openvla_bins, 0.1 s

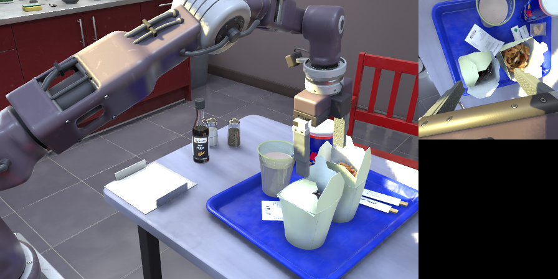R 217 28 792, 12 83 54, 73 -44 52, 110. Camera 597, -1 -89 -46

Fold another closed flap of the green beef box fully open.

122 138 123 119 125 138 255
